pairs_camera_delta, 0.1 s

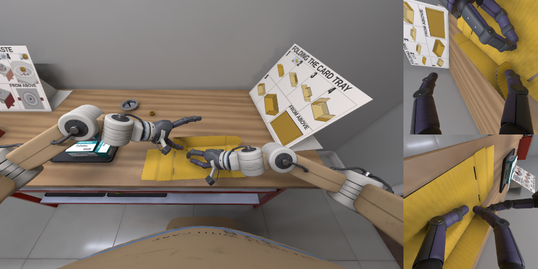R -40 95 543, -76 9 65, -52 -69 -51, 7, tips 0 -12 146, 0 11 147. L -50 -2 526, 71 4 70, -50 74 46, 126, tips 0 75 146, 0 -74 147. Base. Head 0 52. Camera 510, 0 -62 -78

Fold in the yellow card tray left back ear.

R: position x=+1 y=+8 z=+11 rotation rx=+0.7 ry=-2.1 rz=+0.7 grip=+10 thumb thumb_x=+0 thumb_y=-9 thumb_z=+1 index index_x=+0 index_y=+0 index_z=+0 | L: position x=+6 y=-7 z=+10 rotation rx=+0.1 ry=-1.7 rz=-2.0 thumb thumb_x=+0 thumb_y=-2 thumb_z=+1 | base forward=+0 left=+0 turn_left=+0.0
